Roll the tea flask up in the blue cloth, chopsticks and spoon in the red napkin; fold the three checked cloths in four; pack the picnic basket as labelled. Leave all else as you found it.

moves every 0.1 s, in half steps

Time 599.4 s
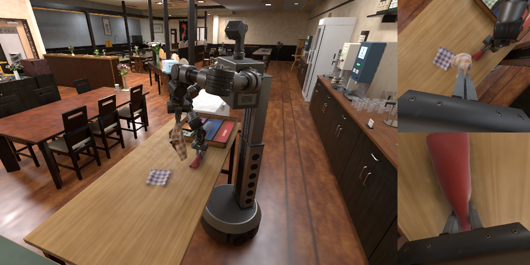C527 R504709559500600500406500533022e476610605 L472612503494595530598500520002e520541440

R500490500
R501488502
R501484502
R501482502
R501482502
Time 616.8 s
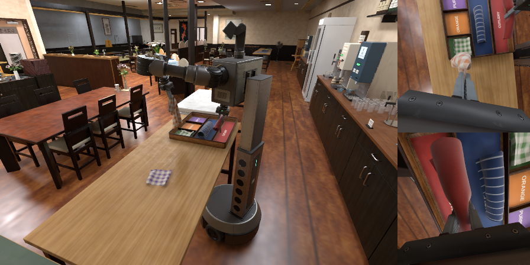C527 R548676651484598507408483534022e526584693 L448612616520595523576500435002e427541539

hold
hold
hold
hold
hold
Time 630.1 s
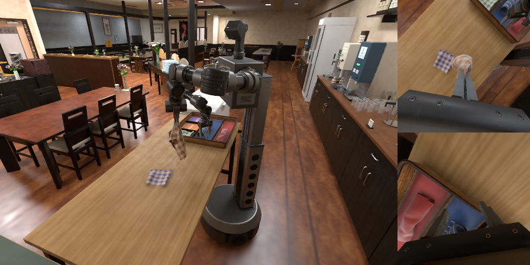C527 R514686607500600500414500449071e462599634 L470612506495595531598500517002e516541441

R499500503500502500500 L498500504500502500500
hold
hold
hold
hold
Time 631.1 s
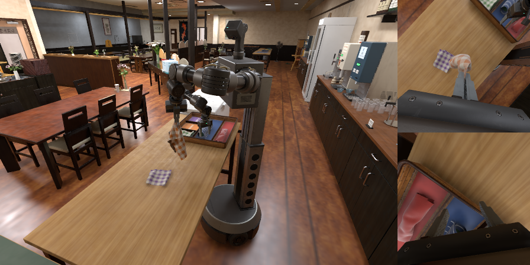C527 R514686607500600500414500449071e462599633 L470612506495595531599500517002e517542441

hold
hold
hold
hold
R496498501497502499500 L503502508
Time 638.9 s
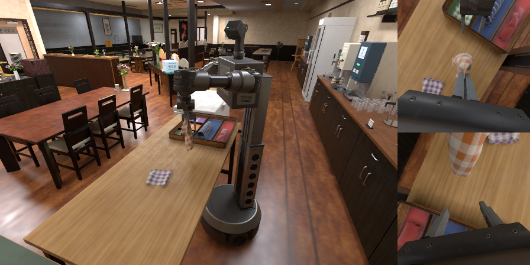C527 R484673602509587451402500482071e471589694 L481626556500596529600501497002e485548476

L457502493497520499500
L458504492497518499500
L458506492498518501500
L458506492498518501500
L457504493498520501500
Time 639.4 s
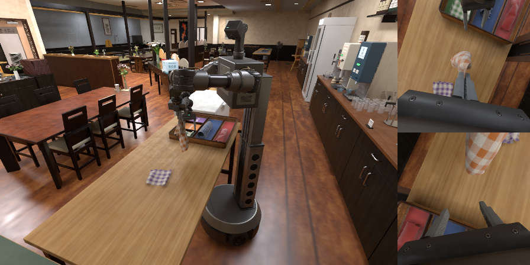C527 R484673602509587451402500482071e471589694 L469628554506596527598500478002e484548479

L457504493497520502500
L457504493497520502500
L457504493498518501500
L456506492498518501500
L457508493498520501500
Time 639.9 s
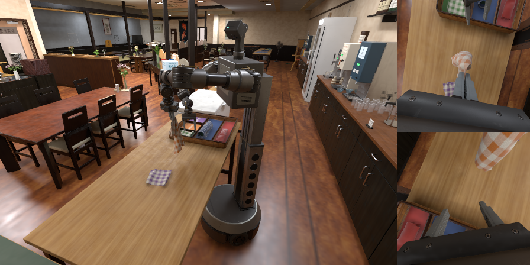C527 R484673602509587451402500482071e471589694 L457629552510597524592500461002e482547484

L458506492498520501500
L464502493498516501500
L472500495498510501500
hold
hold
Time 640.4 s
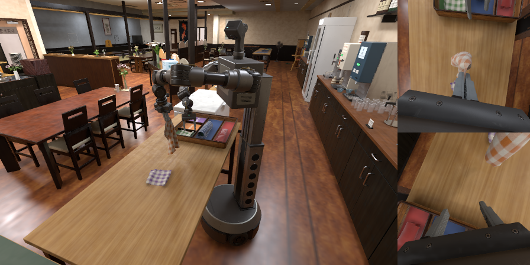C527 R484673602509587451402500482071e471589694 L449630550512597521587500451002e480546490

L502502499
L502506499500502500500
L503512501e499500503
Re496494498 L504516502
L507516500
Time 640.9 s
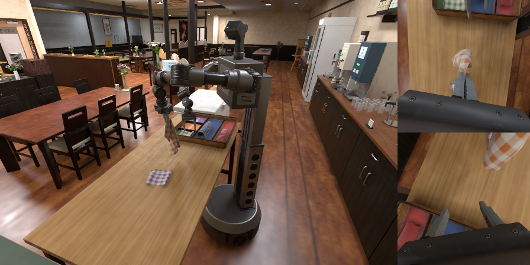C527 R484673602509587451402500482071e471589694 L449631550512597521587500450002e480546491

L512518499
L517518500
L520518501
L521518503
L524520503
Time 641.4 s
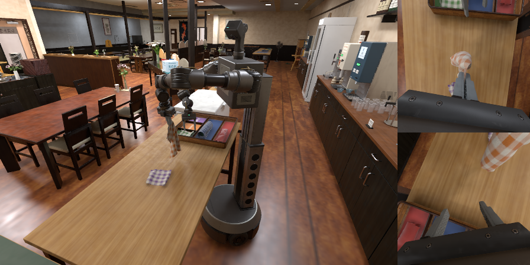C527 R484673602509587451402500482071e470589694 L454637551512597521587500450002e480550489

L528520503
L530520501
L533522502
L533524502
L532526505
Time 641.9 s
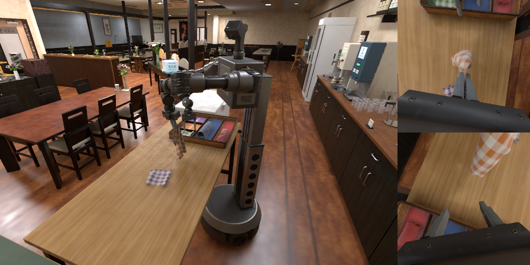C527 R484673602509587451402500482071e470589694 L461642551512597521587500450002e480554486

L536530507
L541532506
L544534504
L544538504
L542538505
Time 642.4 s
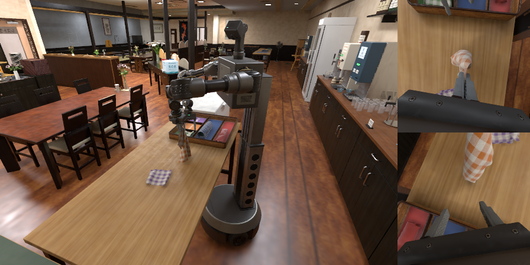C527 R484673602509587451402500482071e470589694 L470650553512597521587500450002e481561484

L541538504
L539538505
L538540503e503528501
L538540503
L536538502
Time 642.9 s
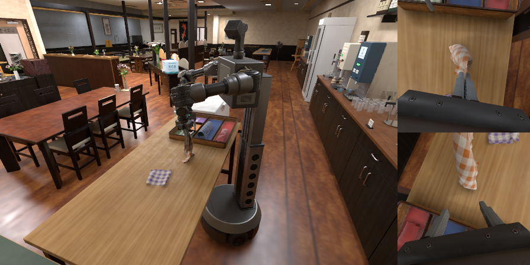C527 R484673602509587451402500482071e470588694 L482661554512597521587500450002e482569484

R502500499 L534538504
L534538504
L534536504
L528530503
L520522501
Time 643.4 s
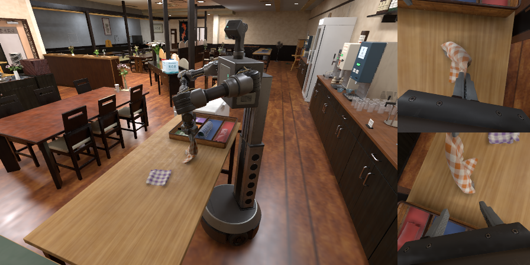C527 R484673602509587451402500482071e470588694 L490670555512597521587500450002e483578485

L511512502
hold
hold
hold
hold
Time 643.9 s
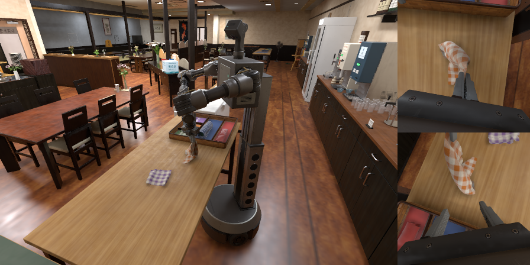C527 R484673602509587451402500482071e470588694 L491672555512597521587500450002e483580485

hold
hold
hold
hold
L503504501
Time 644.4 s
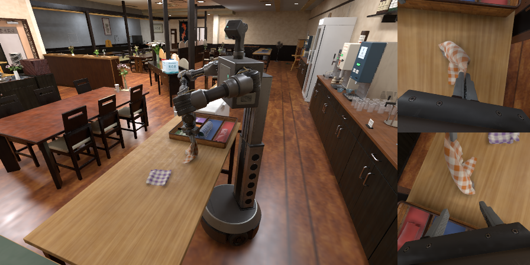C527 R484673602509587451402500482071e470588694 L491672555512597521587500450002e483580485

L505510504
L508516509
L509518513
L507520514
L507520514
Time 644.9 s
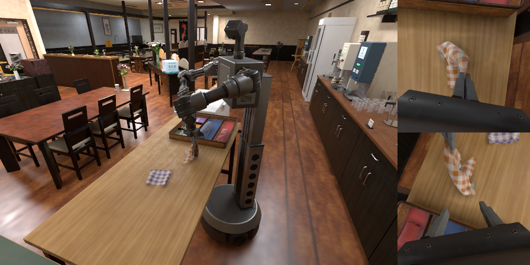C527 R484673602509587451402500482071e470588694 L493676558512597521587500450002e483583487

L510522515
L512524514
L512526514
L513528515e500518517
L513528515
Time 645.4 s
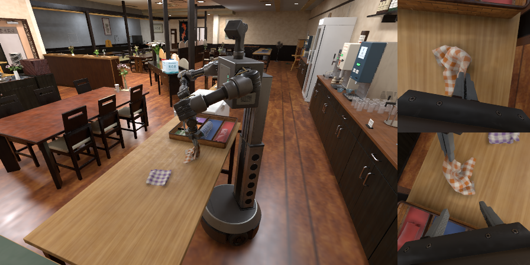C527 R484673602509587451402500482071e470589694 L496683562512597521587500450002e484589492

L510526515
L510526515
L513526515
L515526514
L516526513
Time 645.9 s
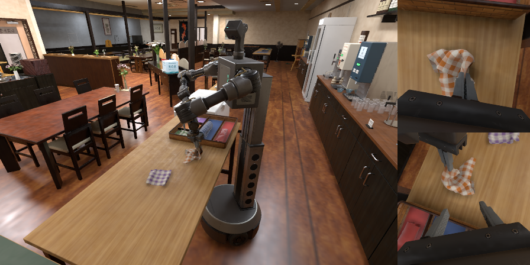C527 R484673602509587451402500482071e470589694 L499689566512597521587500450002e485595496

L513526513
L513526515
L515526514
L513526513
L513528513
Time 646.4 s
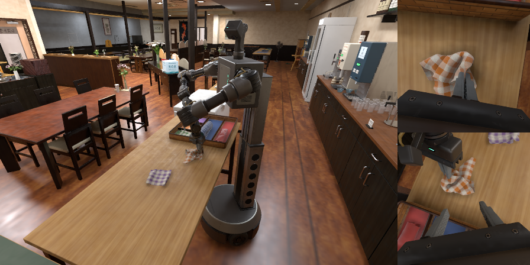C527 R484673602509587451402500482071e470589694 L502697569512597521587500450002e487601500

L513526513
L512522511
L506514508
L503508505
hold
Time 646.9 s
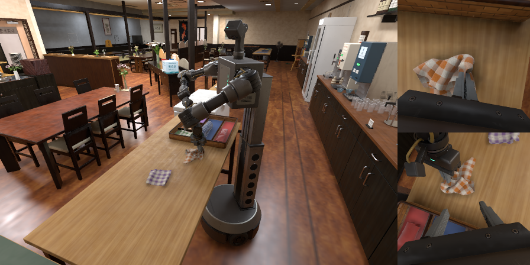C527 R484673602509587451402500482071e470589694 L504701572512597521587500450002e488605503

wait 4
L501500497
hold
hold
hold
L500500500500500500514
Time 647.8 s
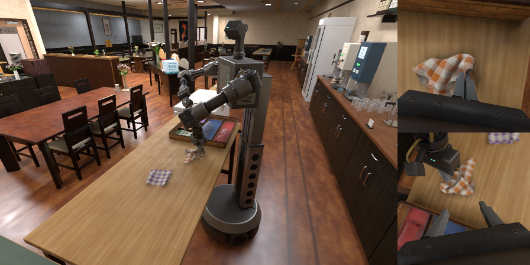C527 R484673602509587451402500482071e470589694 L504701571512597521587500450002e488605502

L501500502500500500508
hold
hold
L500500500500500500510
hold
hold
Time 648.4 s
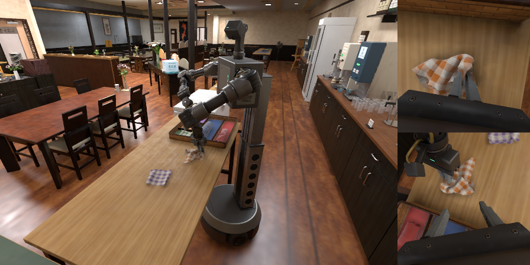C527 R484673602509587451402500482071e470589694 L504701572512597521587500450014e488605503

hold
hold
hold
L500502500500500500510
hold
hold
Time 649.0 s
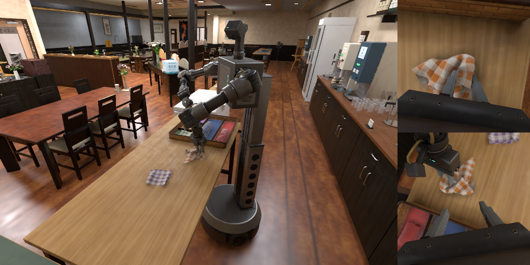C527 R484673602509587451402500482071e470589694 L504701572512597521587500450030e489605503

hold
L499496498
L499492498
L499482498
L499472498
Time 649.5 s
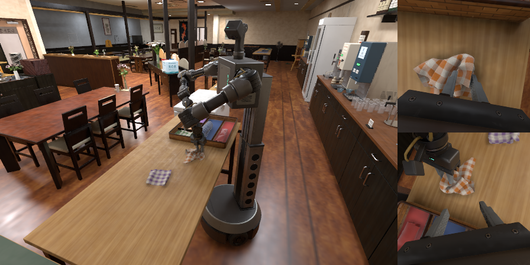C527 R484673602509587451402500482071e470589694 L504700571512597521587500450030e488604502

L498468497
L498468497e486474497
R502500499501500502494 L494466492
R503502498504496502500 L487468485498498501500
R507504496507490503490 L475468471497498502500
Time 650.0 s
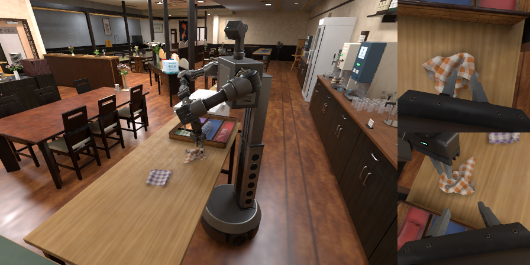C527 R485673602509587452402499481065e470589693 L503691570512597521587500451030e485598500

R512506492511486502500 L466470460495498503500
R514508493513484501495 L459470453494496502500
R514508493514484503500 L457470454494496502500
R514510488512482504494 L455476455495496503500
R517512479513480505500 L452484455497496502500
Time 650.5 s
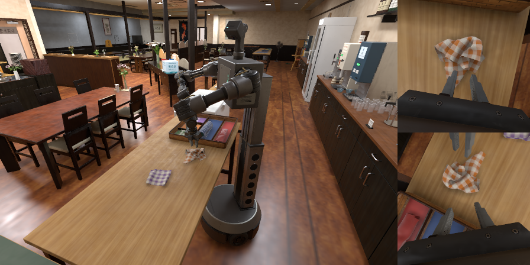C527 R488675600512592463405499467049e464588682 L493684559509598517588500453030e483589492

R520514469514476507493 L450496452497496502500
R523516455514472507500 L447506451497496502500e502480474
R526520449516470509494 L445512451
R527520448514470510500 L440514451498496501500
R527520448514470510494 L443514452497496499500
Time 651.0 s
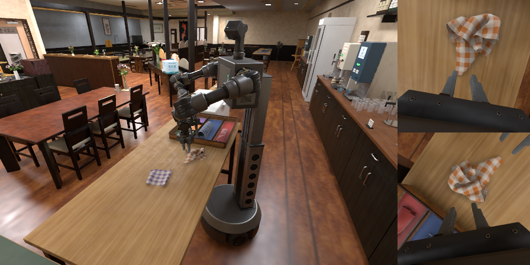C527 R493679590513596476415499448036e458590656 L480685547507599515590500456030e485584484

R526518449516470509500e497500374 L446512452497496502500
R524518450514472510500e504498378 L454510457
R523518448511476509500 L463508467498498501500
R522522451510480508500 L477506480
R515522454508486509500
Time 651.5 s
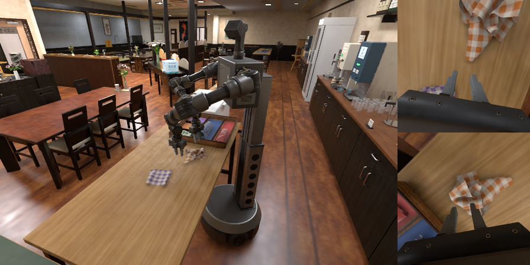C527 R500685576509599491431500427030e460592627 L468688536506599513591500458030e486583482

R512522458507488507500 L497500499
R512522458507490507500
R514522457506490508500
R513520455506490508500
R511516459504490507500
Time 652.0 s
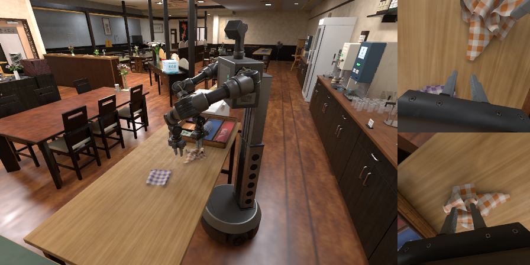C527 R503691565502600498439500421030e467595609 L468688536506599513591500458030e486583482

R509514467504492507500
R506510481
R503504493501498502500
hold
hold
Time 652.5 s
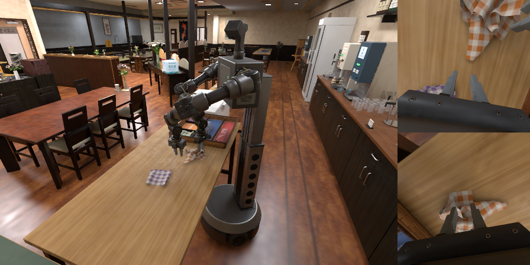C527 R505693560500600500442500419030e471596602 L468688536506599513591500458030e486583482

hold
R497522488500502500500
R495544479500504500500e523542499
R493556476500504500500e530558501
R494554480500504500500e532558507
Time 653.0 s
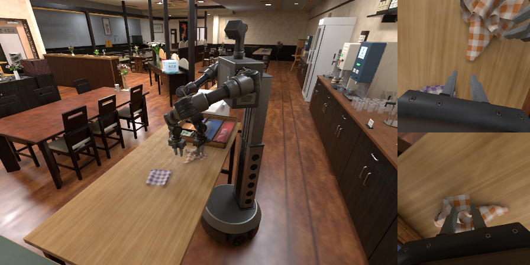C527 R504700557500600500440500420030e475603602 L468688536506599513591500458030e486584482

R497542488e523540506
R501524497498502501500
R501516502
R500514500
R500514500
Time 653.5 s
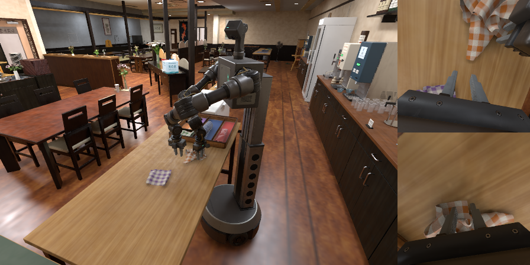C527 R503707555500600500439500421030e479609603 L468688536506599513591500458030e486584482

R502514499
R501514502
R501512502500500500496
R501508502
R502508503500500500491
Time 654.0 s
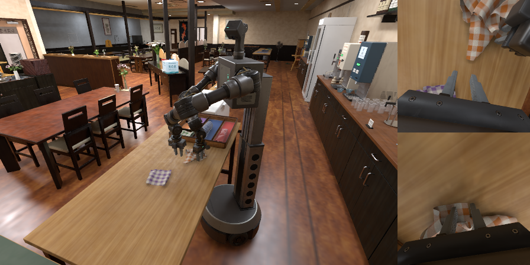C527 R504710555500600500439500421028e480611603 L468687536506599513591500458030e486584482

R503508505
R501508504500500500495
R502506506
R501506504498500501496
R502506506
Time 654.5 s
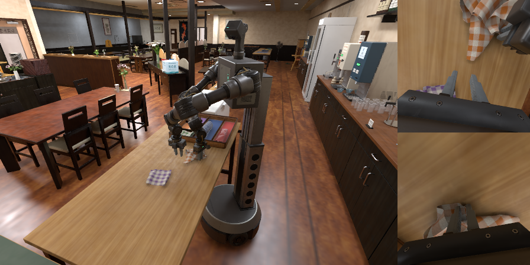C527 R504710556500600500439500420013e479611604 L468688536506599513591500458030e486584482

R502506506500500500497
hold
R502506506501500502497
R503506508
R503506508500500500497
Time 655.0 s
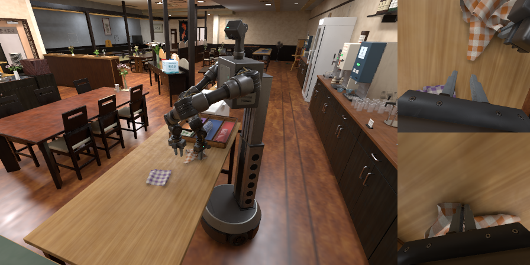C527 R505710557499600500439500420006e479611604 L468688536506599513591500458030e486584482

hold
hold
R501506504
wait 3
R501504504
R501502504
R501498504
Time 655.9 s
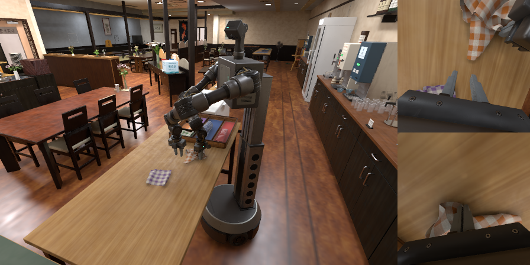C527 R505710557500600500439500420002e479611605 L468688536506599513591500458030e486584482

R499494503
R500486500
R499480498
R501474497
R501472497
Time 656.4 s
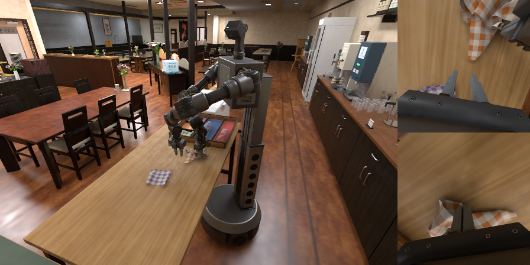C527 R505706557500600500439500421002e478609605 L468688536506599513591500458030e485584482

R502476499
R499484498
R500492500
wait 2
R500500500
hold
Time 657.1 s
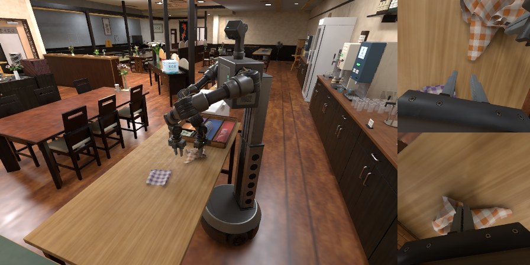C527 R505702557500600500439500421002e477607605 L468688536506599513591500458030e486584482

R500496500500498500500
R499488503500494500500
R500478507500488500500
R498470511500484500500
R496464515500480500500
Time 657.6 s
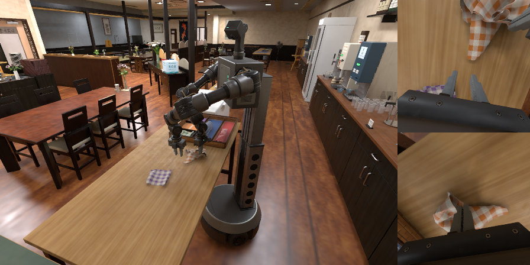C527 R505697559500600500447499415002e474605605 L468688536506599513591500458030e486584482

R496462515500480500500
R495464518500478500500 L501502502498500501500
R494470523502474499500 L503506505497500502500
R493476529502470499500 L508514509495500503500
R491482537500466500500e477474520 L513520513492498503500
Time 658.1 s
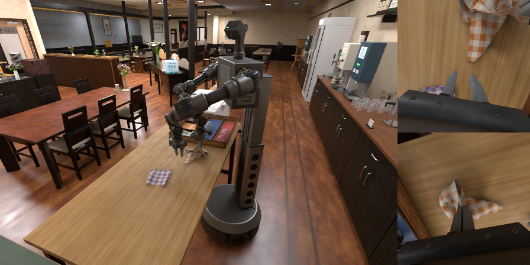C527 R503690564500600500465500406002e469598608 L468689537505599511591500458030e485585483

R490486543500466500500 L517524515492498503500
R492486544500464500500 L517524515491500504500
R490484543500464500500 L516524513491502504500
R489484544500464500500 L516526513491500504500
R491486540500468500500 L513524513493500504500
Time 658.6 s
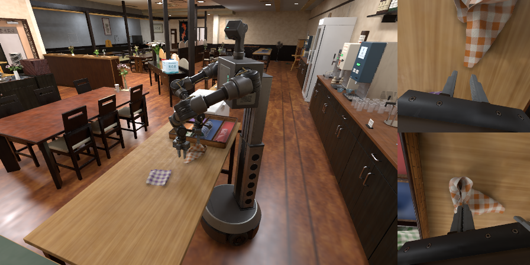C527 R501686575500600499497499400002e463593616 L473695540502600503591500459030e484590490

R494490533500474500500 L511518509495500503500
R496494522500484500500 L507512507497500502500
hold
R500500500502498499500
hold
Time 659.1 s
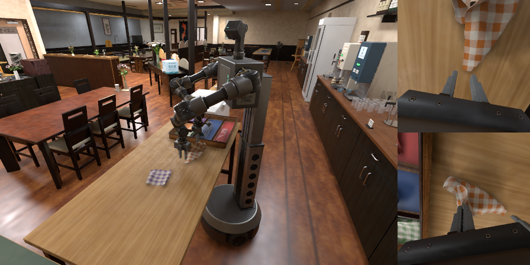C527 R500684580500600500510500400002e461591620 L474698542500600500591500459030e484592493

hold
hold
hold
L507524507500486500495
L512544511500476500500
L511542509500480500500
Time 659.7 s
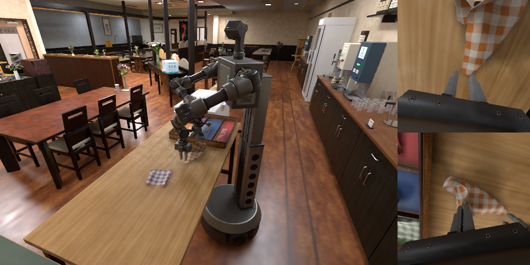C527 R500684579500600500510500400002e461591620 L475701543500600501593500464025e486596495

L504522502
L500514500
L500514500e500504510
L501514502
L500514500
